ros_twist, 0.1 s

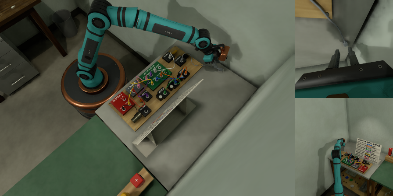R 688 699 50, 44 35 -83, -53 85 9, 27. Camera 1059 23 1019, -39 18 -90, 55 84 -7

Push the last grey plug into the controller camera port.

twist: {linear: {x: 0.032, y: 0.036, z: -0.019}, angular: {x: 0.13, y: -0.21, z: 0.17}}
gripper: {position: 0.027}
